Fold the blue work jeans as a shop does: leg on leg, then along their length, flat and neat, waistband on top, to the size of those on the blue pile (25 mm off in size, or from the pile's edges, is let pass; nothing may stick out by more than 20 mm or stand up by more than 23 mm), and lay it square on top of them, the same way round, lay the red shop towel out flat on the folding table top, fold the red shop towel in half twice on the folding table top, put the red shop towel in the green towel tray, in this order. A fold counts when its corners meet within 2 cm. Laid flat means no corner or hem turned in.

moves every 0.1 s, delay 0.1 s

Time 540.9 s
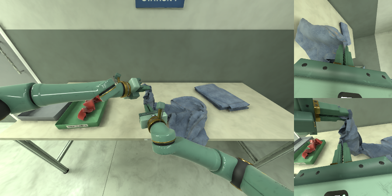C536 R502584345474518595596500526004e583599279 L505566361572535560559424473003e401539295 E500537

R510505503
R508505503
R508505503
R508506503
R509506503
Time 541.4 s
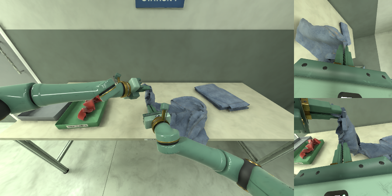C536 R506587347474518595597500526004e588598278 L505566361572535560559424473003e401539295 E500537

R509506503
R510505504
R509504504
R509505504
R509506503
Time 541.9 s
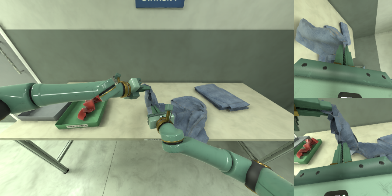C536 R511590349474518595596500526004e593597276 L505566361572535560559424473003e401539295 E500537

R509506503
R509505502
R506503501
hold
hold
